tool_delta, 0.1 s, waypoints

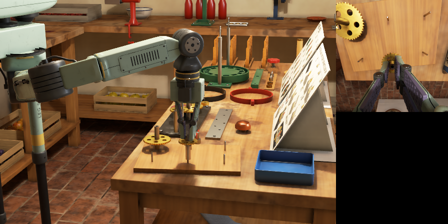R 46 500 1441, 0 100 0, 97 0 -23, 12. Base. Camera 603, 0 29 96, 100 1 0

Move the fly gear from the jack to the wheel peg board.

R500500513500500500488 B500500500
